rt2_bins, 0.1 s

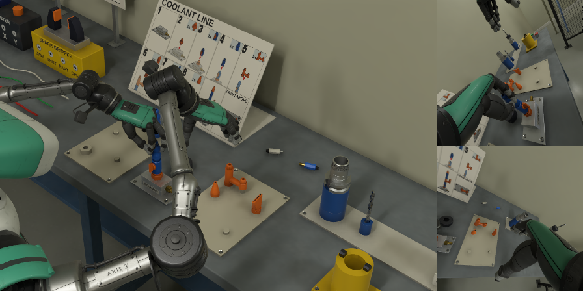R 558 -6 277, 0 0 -100, 100 0 0, 96, tips 15 -12 123, 21 106 124, 4 106 125, -13 107 122, -28 104 102. L 521 199 128, 25 -20 -95, -67 68 -31, 3, tips 13 -41 121, 23 -47 123, 3 -71 130, -10 -43 56, -22 -42 51. Camera -70 -1083 1249, 41 67 -62, 86 -50 3

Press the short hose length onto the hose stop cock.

0 128 128 128 128 128 128 0 128 128 128 128 128 128 128 128 128 128 128 128 128 128 128 128 128 127 128 128 128 255 128 128 128 128 128 128 128 128 128 128 128 128 128 128 128
